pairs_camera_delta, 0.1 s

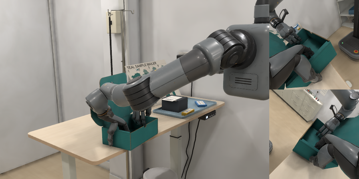R 46 166 1451, 2 98 20, -58 17 -79, 4, tips 17 31 122, 24 51 124, 6 52 123, -13 55 119. L -73 225 1302, -1 99 17, -71 11 -69, 63, tips 16 -8 124, 27 -88 124, 6 -87 124, -16 -86 121. Base. Camera 1392, -3 -98 -21

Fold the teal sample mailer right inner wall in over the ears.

R: position x=-1 y=+18 z=+6 rotation rx=-0.1 ry=+0.0 rz=-0.5 grip=-4 thumb thumb_x=+2 thumb_y=+20 thumb_z=-7 index index_x=-1 index_y=-13 index_z=-6 middle middle_x=+0 middle_y=-6 middle_z=-3 ring ring_x=+0 ring_y=+0 ring_z=+0 | L: position x=+1 y=+19 z=-2 rotation rx=-2.9 ry=+0.3 rz=+0.6 grip=-1 thumb thumb_x=+0 thumb_y=-1 thumb_z=-1 index index_x=+0 index_y=+0 index_z=+0 middle middle_x=+0 middle_y=+1 middle_z=+3 ring ring_x=+0 ring_y=+0 ring_z=+0 | base forward=+0 left=+0 turn_left=+0.0
